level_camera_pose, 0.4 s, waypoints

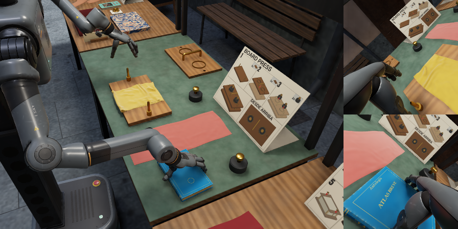R 35 887 691, -6 100 -3, 88 7 47, 96, tips 18 -27 113, 31 126 110, 6 125 111, -20 125 109. L -247 706 1299, -1 100 0, -99 -1 -16, 96, tips 17 13 122, 29 -106 124, 6 -107 125, -18 -107 121. Base. Camera 899, 0 65 76, 100 1 0
R509722423494600497588507547096t500500500i500500500m500500500r500500500 L438677575499600500401499484096t500500500i500500500m500500500r500500500 B500500500

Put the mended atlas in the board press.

R508722421495600497581506559096t497510506i500493504m500497501r499495502 L438676575499600500401499485096
